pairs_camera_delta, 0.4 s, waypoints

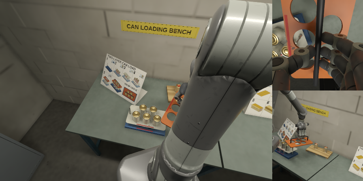R 282 85 767, 0 65 76, 85 40 -34, 6, tips 0 -15 175, 30 14 178, 0 14 177, -30 14 178. Base. Camera 927, 0 -65 -76

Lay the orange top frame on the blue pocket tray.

position x=-42 y=-5 z=+5 rotation rx=-0.1 ry=-16.4 rz=-18.8 grip=-6 thumb thumb_x=+0 thumb_y=+23 thumb_z=-11 index index_x=+0 index_y=-12 index_z=-5 middle middle_x=+0 middle_y=-11 middle_z=-5 ring ring_x=+0 ring_y=-13 ring_z=-5 | base forward=+0 left=+0 turn_left=+0.0
